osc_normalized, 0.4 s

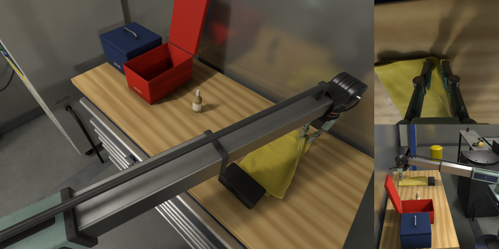R 1027 -348 27, 2 -1 -100, -6 -100 0, 18. Base. Camera 393 -322 624, 48 42 -77, 69 -73 3

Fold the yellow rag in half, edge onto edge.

[-0.297, -0.061, 0.259, 0.009, 0.051, 0.000, 0.42, 0.000, 0.000, 0.000]
